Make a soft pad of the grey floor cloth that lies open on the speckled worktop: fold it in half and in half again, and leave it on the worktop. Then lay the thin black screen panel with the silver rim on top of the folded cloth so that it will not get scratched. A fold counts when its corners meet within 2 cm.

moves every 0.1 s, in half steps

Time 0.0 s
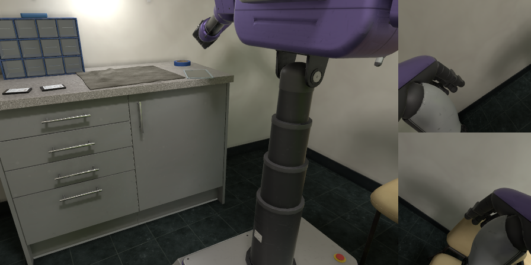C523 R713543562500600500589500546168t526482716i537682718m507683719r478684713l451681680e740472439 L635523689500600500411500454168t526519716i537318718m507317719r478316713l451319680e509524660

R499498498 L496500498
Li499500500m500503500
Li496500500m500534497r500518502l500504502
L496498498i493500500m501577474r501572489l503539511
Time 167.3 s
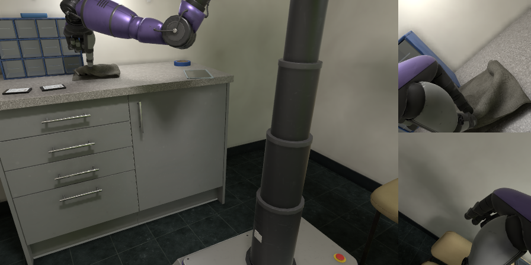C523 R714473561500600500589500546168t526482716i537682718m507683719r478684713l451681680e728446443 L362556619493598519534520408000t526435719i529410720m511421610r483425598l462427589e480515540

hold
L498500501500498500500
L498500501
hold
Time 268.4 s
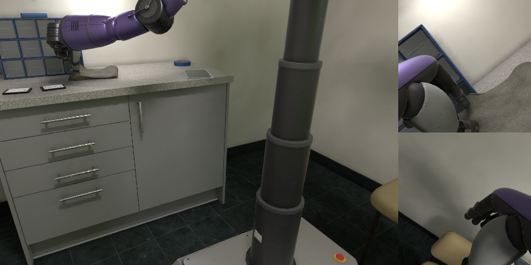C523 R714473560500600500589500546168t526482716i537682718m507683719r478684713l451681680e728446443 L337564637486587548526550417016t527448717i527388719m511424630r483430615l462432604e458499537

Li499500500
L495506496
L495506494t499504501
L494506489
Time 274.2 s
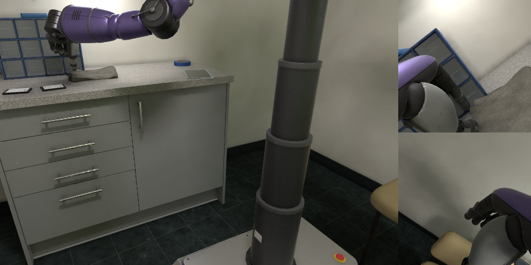C523 R714473561500600500589500546168t526481716i537682718m507683719r478684713l451681680e728446443 L340556625485590541537543418011t526446718i527392719m511424630r483430615l462432604e465503523

L520490497490472490500t501498500i500502500m500499500r499500500l501500500
L517490499493472491500t501495499i501506499m500500498r500500498l501500498e557536486
L516490498491474489500t501491497i501510497m500500495r500500495l500499496e551536504
L518490497490474490500t499502501i499496501m499500502r500500502l500500501e542528508
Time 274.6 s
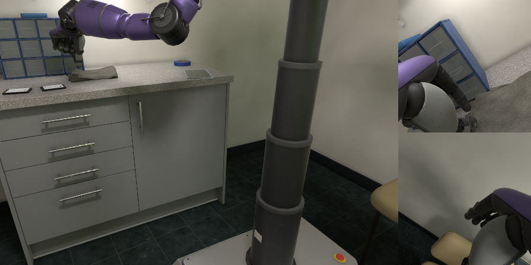C523 R714473560500600500589500546168t526481716i537682718m507683719r478684713l451681680e728446443 L344554624485594531556534425003t527440716i528398718m511424627r483430613l463431602e474508520

L516488498487474490500t499506502e534524511
L515490496487474490500m500500504r500500504l500500503e531524527
L515492496486474488500m500500501r500500501l501500501e531530547
L513492497486472488500i500499500e526526553
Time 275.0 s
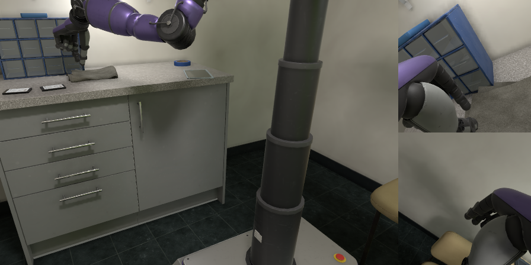C523 R714473560500600500589500546168t526482716i537682718m507683719r478684713l451681680e728446443 L349551622488597519576522439009t526444718i527394720m511424630r483430615l462431604e479513526

L515492496485472487500e515518549
L515490496485474487500m499500500e507510548
L515490496482474486500i500499500
L513492497482474486500
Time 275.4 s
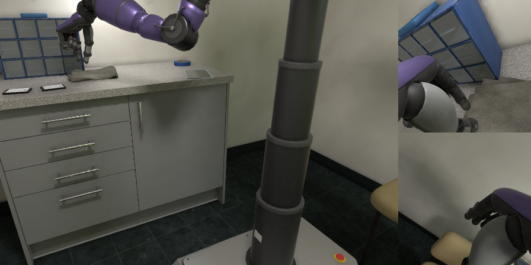C523 R714473561500600500589500546168t526482716i537682718m507683719r478684713l451681680e728446443 L353549621493599510589511455009t526444718i528394719m510424630r483430616l463431604e481515536

L510494497485478487500
L509494498487484490500i500498500m499500500
L503498498491492495500
L500500500495500496500i501498500
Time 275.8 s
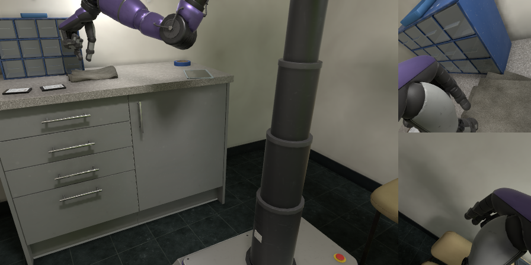C523 R714473561500600500589500546168t526481716i537682718m507683719r478684713l451681680e728446443 L356547620498600501596502471009t526444718i528394719m510423631r483430616l463431604e479515542

hold
Lm499501499
hold
Li501499500m498501499
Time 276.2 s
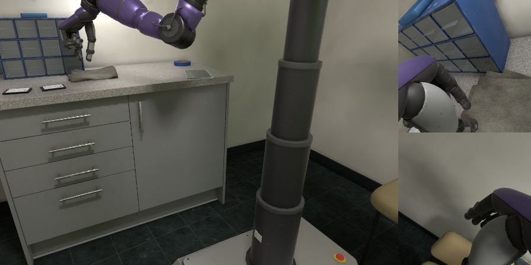C523 R714473561500600500589500546168t526481716i537682718m507683719r478684713l451681680e728446443 L356547619500600499595500470009t526444718i529393719m509423630r483430616l463431604e478514543

L499502498
L499502498i501499501
Li501498501
Lm499500500
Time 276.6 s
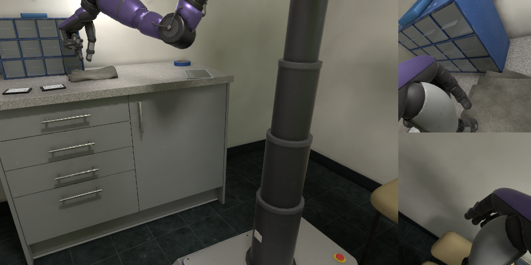C523 R714473561500600500589500546168t526482716i537682718m507683719r478684713l451681680e728446443 L356548619500600499595500470009t526444718i531393720m508424630r483430616l463431604e478514542

Li501499500
Lm499500500
L498502504502494499500i501499500
L497502510504484499500m499500500
